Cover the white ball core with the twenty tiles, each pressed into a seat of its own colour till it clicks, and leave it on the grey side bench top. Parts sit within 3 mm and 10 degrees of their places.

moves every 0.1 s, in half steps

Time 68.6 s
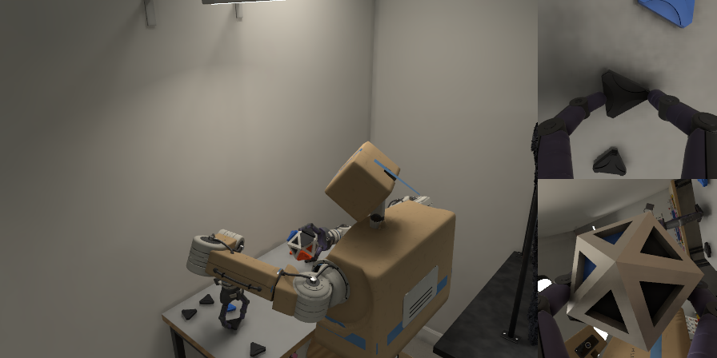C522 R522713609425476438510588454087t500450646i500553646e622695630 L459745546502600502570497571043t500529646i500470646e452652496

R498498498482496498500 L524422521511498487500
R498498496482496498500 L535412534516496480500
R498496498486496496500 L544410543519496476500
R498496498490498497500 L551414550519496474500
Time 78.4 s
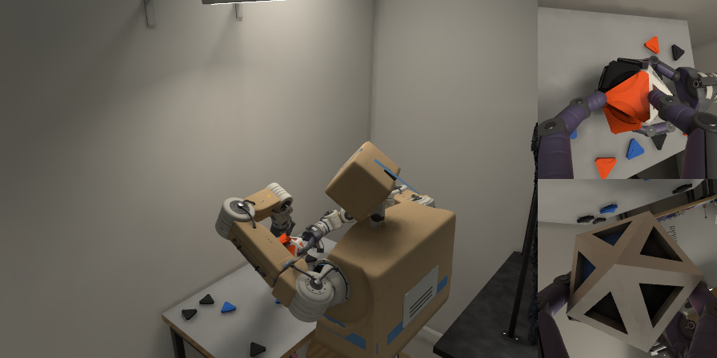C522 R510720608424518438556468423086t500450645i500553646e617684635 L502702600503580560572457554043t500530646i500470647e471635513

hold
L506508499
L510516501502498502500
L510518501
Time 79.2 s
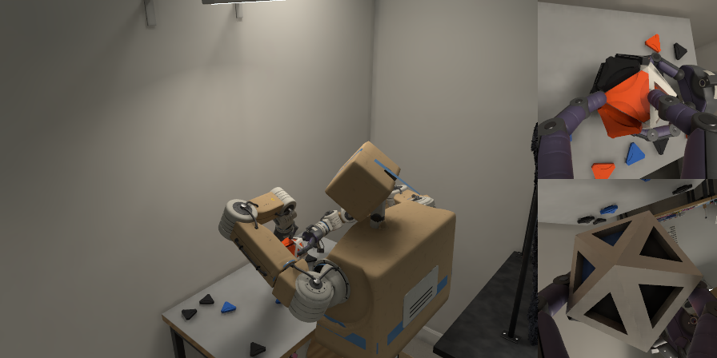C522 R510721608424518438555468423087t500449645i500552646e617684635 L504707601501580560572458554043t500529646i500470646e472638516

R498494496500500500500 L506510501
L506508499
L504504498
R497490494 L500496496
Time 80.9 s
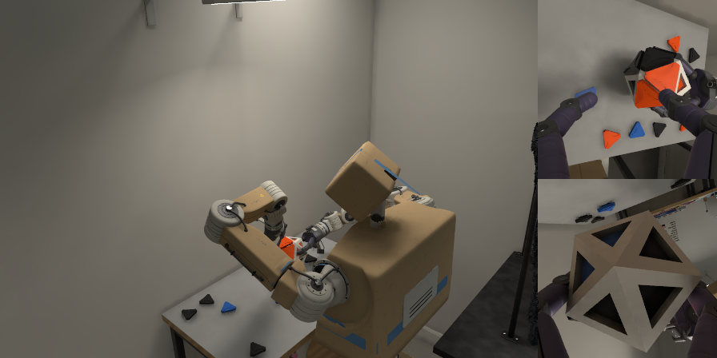C522 R510720607423515438554463424087t500449645i500552646e618685634 L495699582501586551553456572065t500541646i500460646e463632503

R495484475468508497500 L471518412480468484500e472500459
R495484473464506496500 L471526412480466484500e474502459
R495484473462506496500 L473532413481466486500
R493484473462506496500 L475534415481466488500
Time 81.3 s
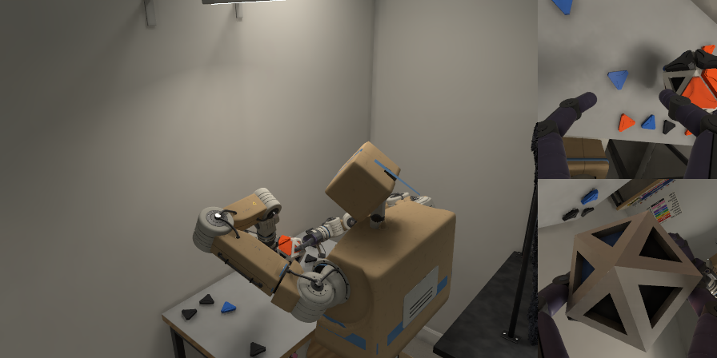C522 R508717602420503440548443433087t500449645i500552646e619692632 L489704564500591540529461587065t500542646i500460646e458633494

R493482473462504496500 L475538415481466488500e480508464
R493482473462502498500 L477542417481466488500e484502464
R493484473462502498500 L479544419481466490500e483508468
R493484473464502498500 L478546421481466490500e485518474
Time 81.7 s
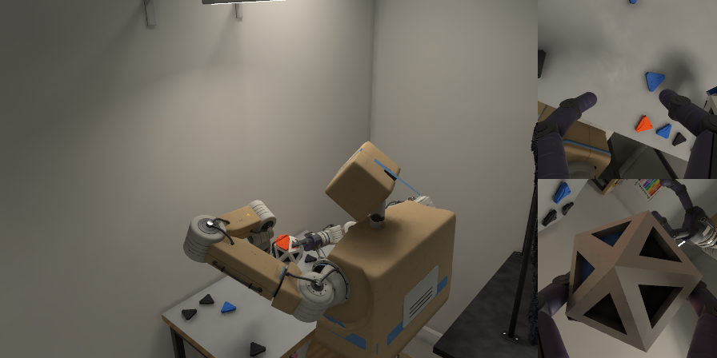C522 R507713597419489443545426450087t500449645i500552646e619699629 L484713547500596529504471596065t500542646i500460646e454634485

R495484473464500498500 L480550423481466492500
R495482473462498498500 L482552426483464494500
R493484473462498498500 L482556428483464494500
R493484473462498498500 L484558430482464496500e489520487
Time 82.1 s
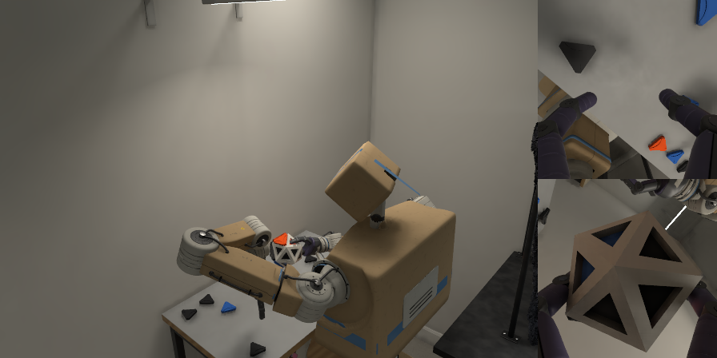C522 R505710592419476447543414473087t500449645i500552646e619706625 L480725532499599516477484596065t500542646i500460646e450640480

R493484473464496500500 L485562436482466496500e494516495
R496484477468496500500 L488562446484468498500
R496488479472496501500 L490560459486470498500
R498490484478496500500 L495548473490480501500
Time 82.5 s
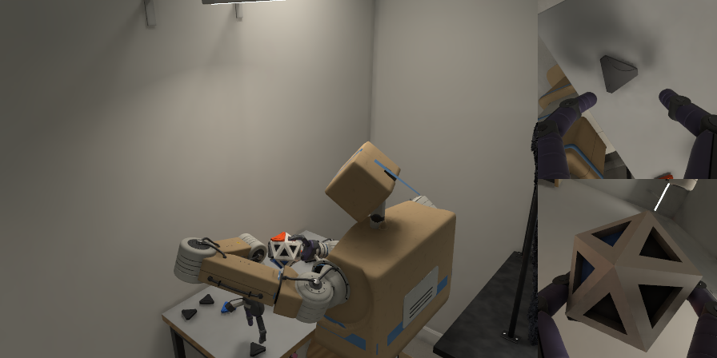C522 R504707588420465452543410495087t500449645i500552646e617712620 L477739520499600505455495589065t500542646i500460646e448646480

R497492488484496500500 L498536486494488501500
R501492494 L501518494
hold
R502496498 L502498498
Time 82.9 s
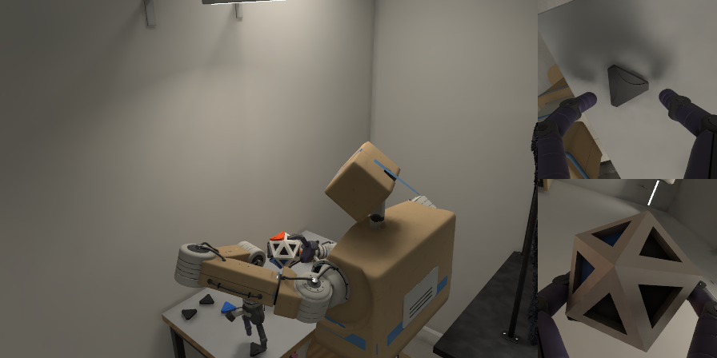C522 R503707587421461453543410503087t500449645i500552646e616714618 L477744518499600502450498586065t500542646i500460646e447649481

hold
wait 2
L502496500
L504496502
hold
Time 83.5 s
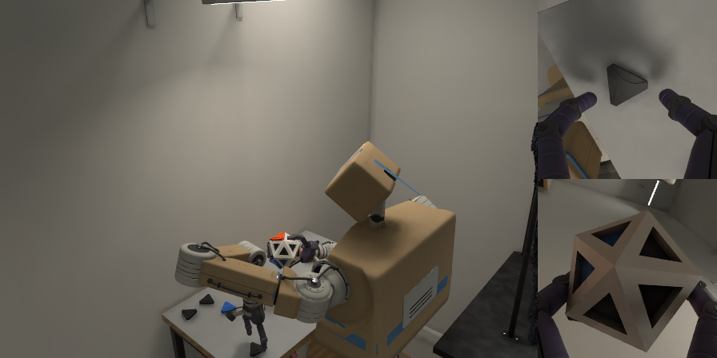C522 R504707587421461453543410503087t500449645i500552646e616714618 L477744519499600502450498587065t500542646i500460646e447649482

hold
hold
L498514498t500495500i500505500
L496528500
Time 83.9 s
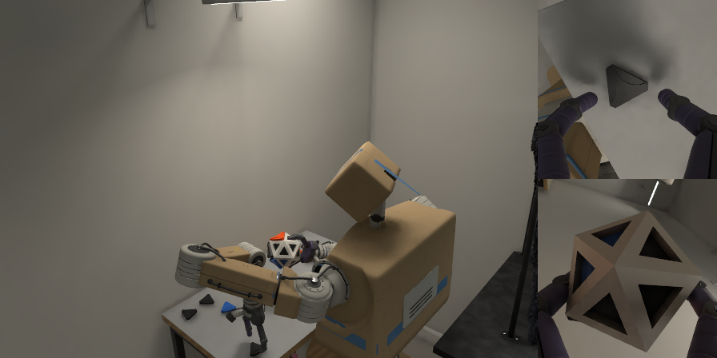C522 R504707587421461453543410503087t500449645i500552646e616714618 L477746518499600502450498587061t500539646i500462646e447650482

L496528502t500495500i500505500
L500520500500500500500t500495500i500505500
Lt500495500i500505500
L502502498t500495500i500505500
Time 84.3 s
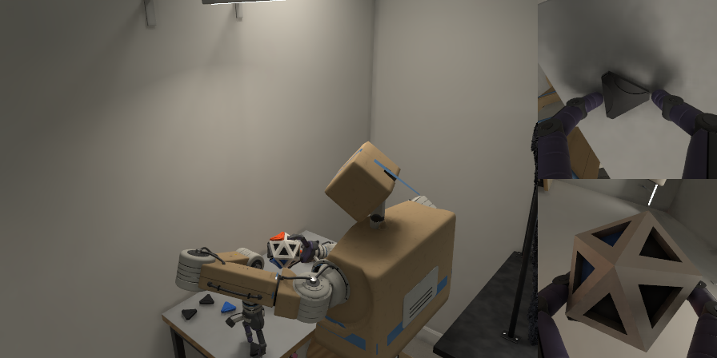C522 R503707587421461453543410503087t500449645i500552646e616714618 L476750519499600502450498587049t500533646i500467646e447654483

Lt500495500i500505500
Lt500495500i500505500
Lt500498500i500503500
Lt500495499i500508498
L502494498t500492498i500513497
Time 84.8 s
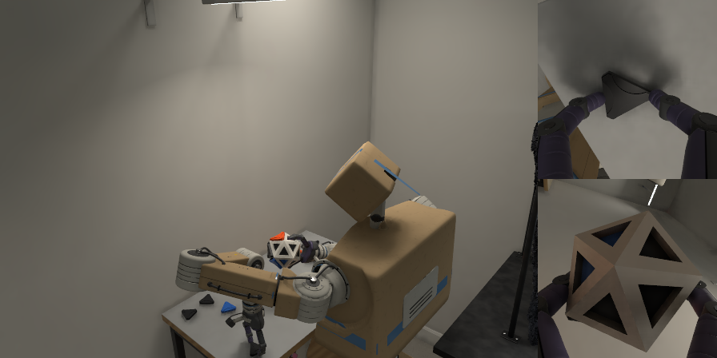C522 R504707587421461453543410503087t500449645i500552646e616714618 L476750519499600502450498587045t500531646i500470646e447654483

L502476500i500514497
L500454504502500498500t500490498i500514497
L499430512507500491500
L500410522512498481500
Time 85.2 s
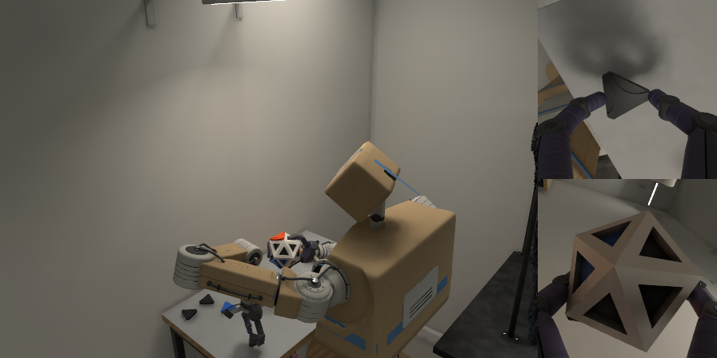C522 R504707587421461453543410503087t500449645i500552646e616714618 L476739521503600505450497586043t500530646i500471646e447649479

L498400534517498476500e501458434
L499398544519498474500
L500398554521498472500
L501402561521498472500
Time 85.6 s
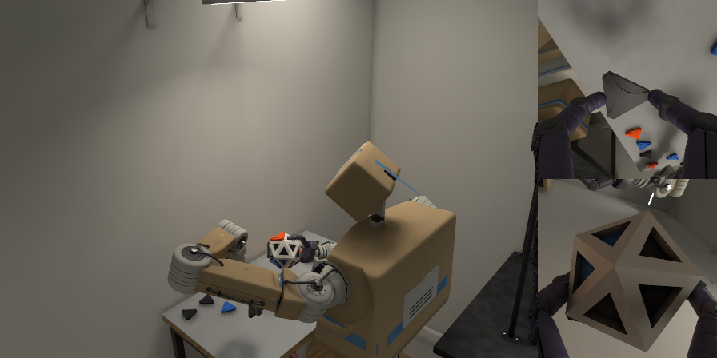C522 R504707586421461453543410503087t500449645i500552646e616714618 L476718531521596520448494585043t500530646i500471646e447642466

L503410565519498474500
L507414569519498474500
L510418576521498472500
L512424578521498472500
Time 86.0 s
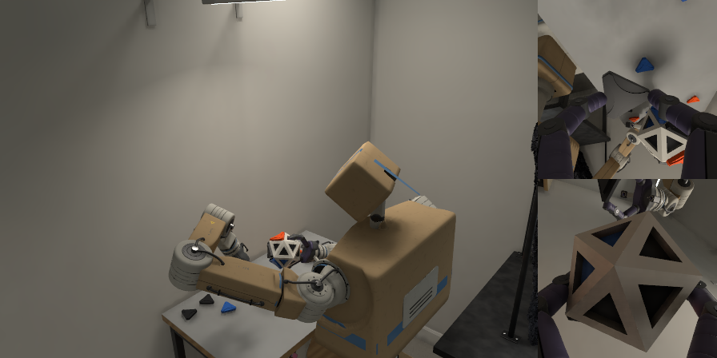C522 R503707587421461453543410503087t500449645i500552646e616714618 L477700547538586533445493583043t500530646i500471646e448640467

L517432582519498474500
L523440587519498474500e503502545
L529456586519498474500
L533474580519498476500
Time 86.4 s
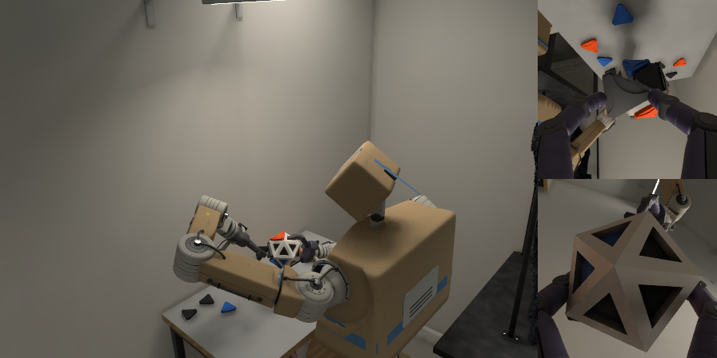C522 R504707587421461453543410503087t500449645i500552646e616714618 L482689565553573544443492582043t500530646i500471646e449640475

L539496569516498480500
L539512552512498485500
L531518534507498491500
L522516519
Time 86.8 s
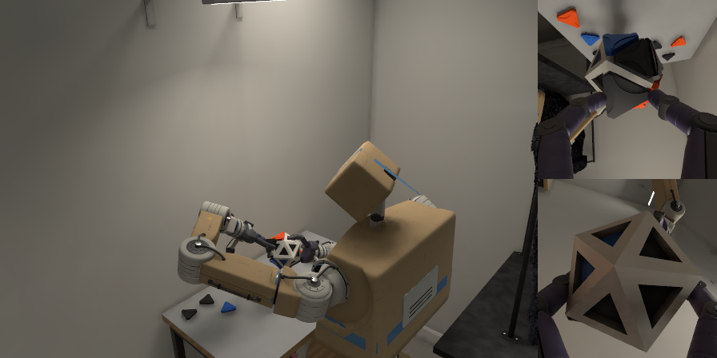C522 R504707587421461453543410503087t500449645i500552646e616714618 L489691576559564548442492581043t500530646i500471646e448647483

L513508507
hold
hold
hold
hold
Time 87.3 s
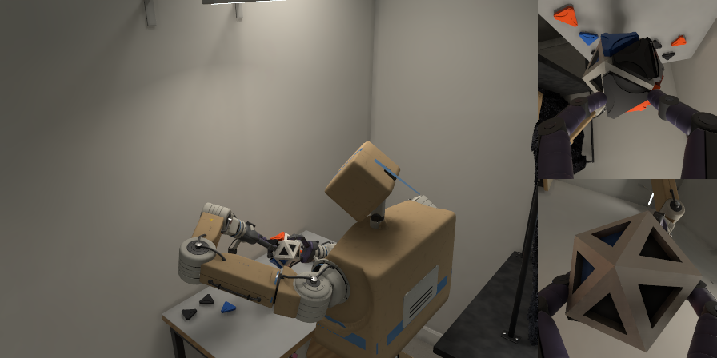C522 R504707587421461453543410503087t500449645i500552646e616714618 L490692577559564549442492581043t500530646i500471646e448648484

L508504501504500502500
L513510505504500504500
L513510507
L511508505
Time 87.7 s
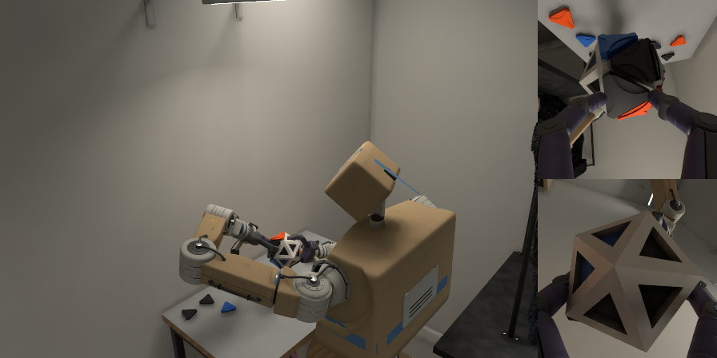C522 R504707587421461453543410503087t500449645i500552646e616714618 L492694578558565550442490581043t500530646i500471646e448649485

L512506503
L512506503502500500500
L510506505
L510506503
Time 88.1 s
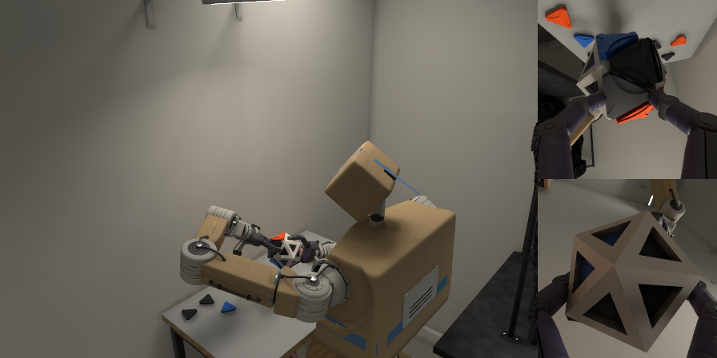C522 R504707587421461453542409503087t500449645i500552646e616714618 L493696580558564551442489580043t500530646i500471646e448650486

L508506503
L506502499
L502498496
L499492492
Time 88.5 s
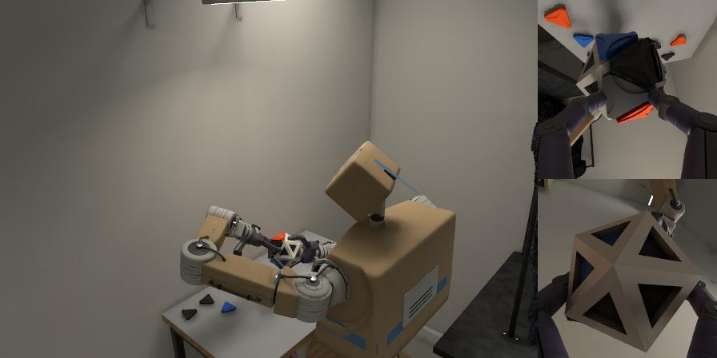C522 R504707587421461453542409503087t500448645i500552646e617714618 L493696579558564551442489580043t500530646i500471646e448650486

hold
L498496496
hold
hold
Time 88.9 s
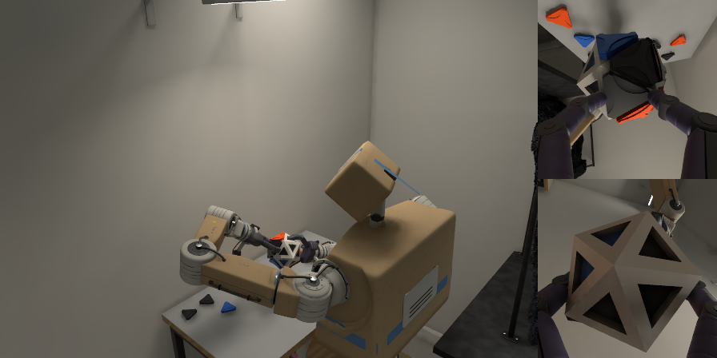C522 R504707587421461453542410502087t500448645i500552646e616714618 L493695579558564550442489581043t500530646i500471646e448650486

hold
hold
L502498496
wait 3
L500496496t500495499i500507499
L495492491t500499500i500501500
L480486484500500502500t500502500i500498500
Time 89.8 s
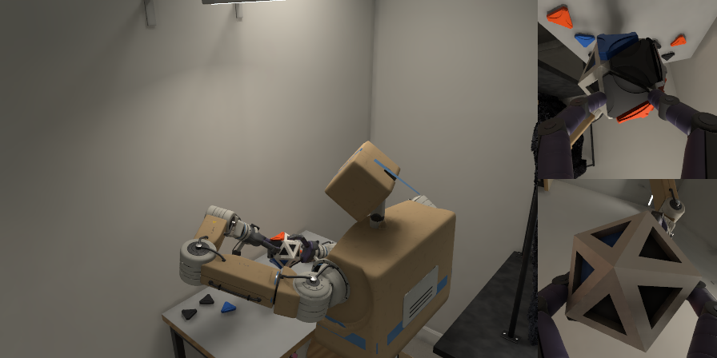C522 R504707587421461453543410502087t500448645i500552646e616714618 L492695578558564550442489581042t500530646i500471646e448650485

L462484478499500508500t500505500i500495500
L441492473496502520500t500512500i500488500
L430504474495506532500
R498498496499502492500 L426516478492506537500
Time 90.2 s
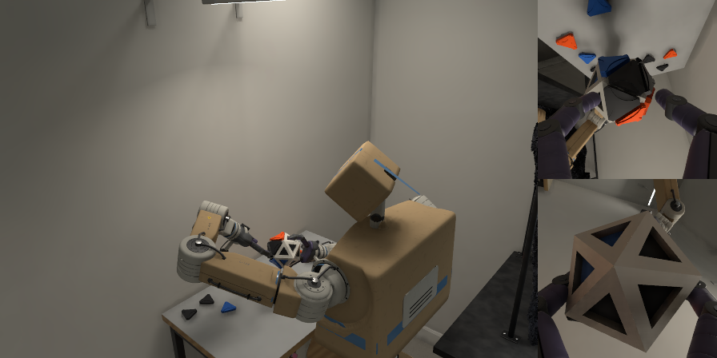C522 R503707587421461453543410503087t500448645i500552646e616714618 L481694573550572548445484582061t500539646i500462646e449644482

R494498495500502482500 L430524480492506539500
R490498495499504474500e506474523 L430530482490508539500
R486500496500504468500e503470526 L429534484490508539500
R485500494498506466500 L429536486490508539500e523472529
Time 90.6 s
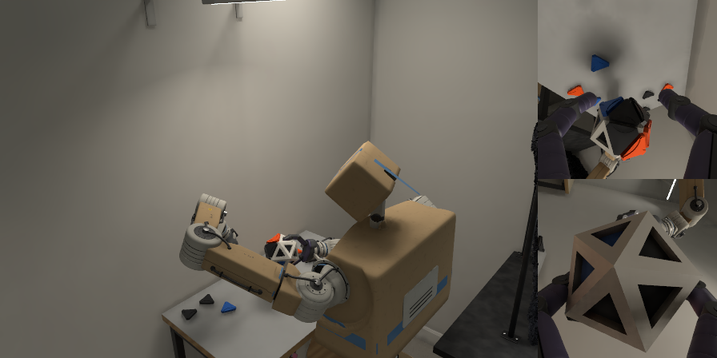C522 R501707586415473455529404503087t500448645i500552646e618710622 L467700570534585541454477585065t500541646i500460646e452638485

R485500494498506464500 L433538487488510537500
R487500495498508464500 L433538487488510537500
R487500495500508466500 L435542487486510537500
R485500492500510466500 L437546487484508536500
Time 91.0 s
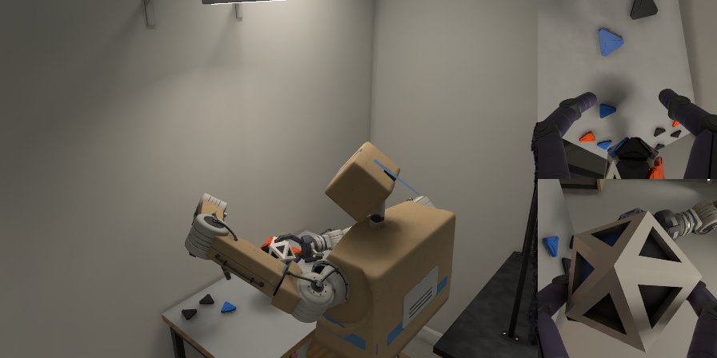C522 R497709585408499460500400503087t500448645i500552646e617705626 L450710567511595531468474591065t500541646i500459646e456634491

R483498494498510466500 L437548489484510536500
R485500494498512466500 L437550491484510536500
R485500494498512466500 L439550491484510536500e515528550
R485500492498512466500 L441552491482510534500e510546551
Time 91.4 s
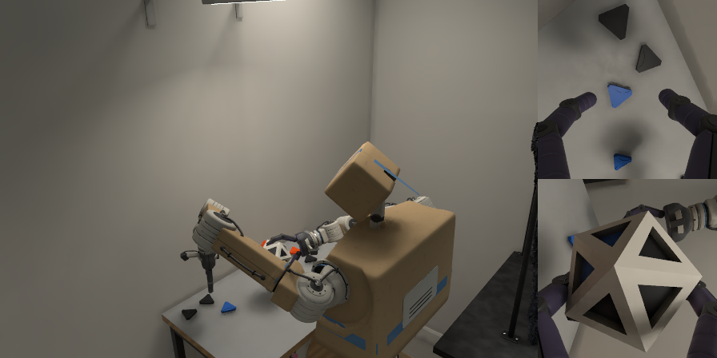C522 R494711585408521468476403506087t500448645i500552646e610699629 L436721565488598519481479596065t500541646i500459646e459637500

R483500492498514466500 L443556490480510534500e512556554
R483500492498516466500 L445562490478510534500e518560554
R483500492500516468500 L451560493478510532500e528560559
R483498494500516466500 L458560495479510530500e528566553
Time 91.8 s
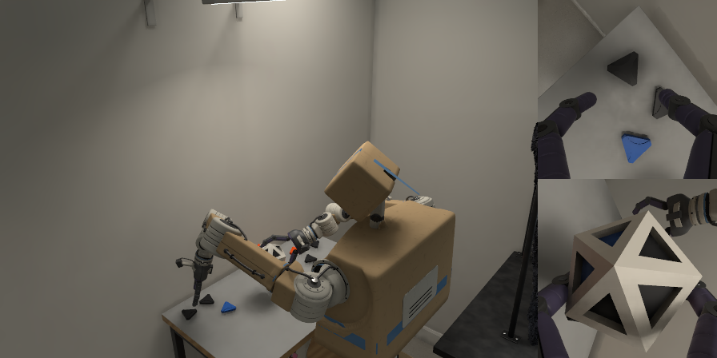C522 R490712584412540476457411510087t500448645i500552646e597689631 L424732563470595507491490599065t500541646i500459646e462648510

R483500494500518468500 L466556496483508526500e527572547
R485500494499518472500 L480548496488506519500e520564534
R487498493499514476500 L492536495493504511500
R492498495500512480500 L498520496495502506500
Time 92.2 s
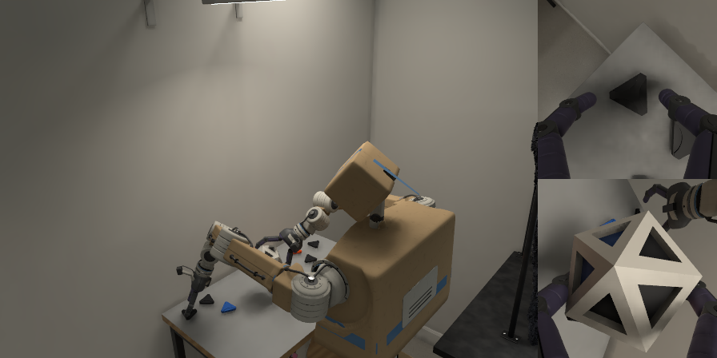C522 R486713583421560487438423518087t500448645i500552646e582678628 L417744562456590498497501600065t500541646i500459646e466659517

R494496495502508486500
R498496496501506492500 L504498498500500502500
L504498496
hold
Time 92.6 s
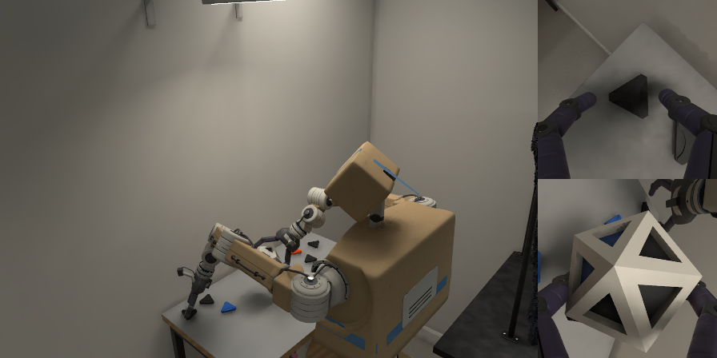C522 R486713583425565490434427520087t500448645i500552646e577674626 L417744562455589497497502600065t500541646i500459646e467660518

hold
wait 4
R504496500
hold
hold
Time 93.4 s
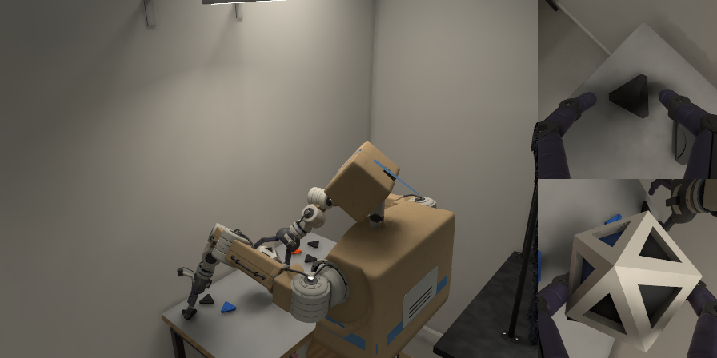C522 R486713583425565490434427520087t500448645i500552646e577674626 L417745562455589497497502600065t500541646i500459646e467660518

L505496494
L502502496t500495500i500505500
L500516498
L502524500t500495500i500505500
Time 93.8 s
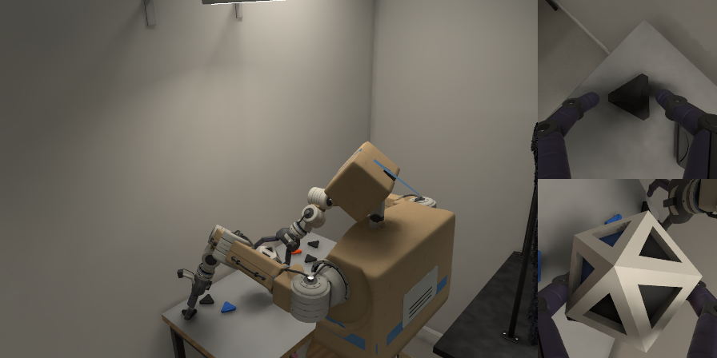C522 R486713583425565490434427520087t500448645i500552646e577674626 L417747562455589497497502600058t500537646i500463646e467662518

L502522500t500495500i500505500
L502512498t500495500i500505500e506528505
R502496496 Lt500495500i500505500e502520500
Lt500495500i500505500
